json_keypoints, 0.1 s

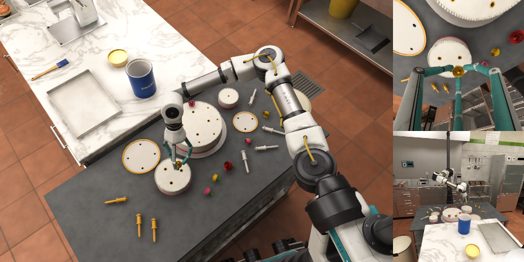R 359 -507 126, 8 30 -95, -60 78 19, 28, tips 0 -21 199, 18 10 199, -17 10 199. Base. Camera 398 22 1258, -12 -50 -86, -96 28 -3
{"arm": {"points": [348.4, -542.5, 240.3, 373.0, -525.2, 121.7, 344.2, -488.1, 130.8], "thumb": [0.0, -20.9, 198.6], "index": [17.8, 9.9, 199.2], "middle": [-17.0, 10.1, 198.5]}, "base": [0.0, 0.0, 0.000]}

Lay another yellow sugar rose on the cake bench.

{"arm": {"points": [365.1, -497.6, 220.2, 389.6, -455.7, 109.2, 367.4, -432.9, 117.8], "thumb": [0.0, -18.3, 197.8], "index": [13.3, 7.0, 198.1], "middle": [-15.0, 9.1, 198.5]}, "base": [0.2, 0.0, 0.000]}
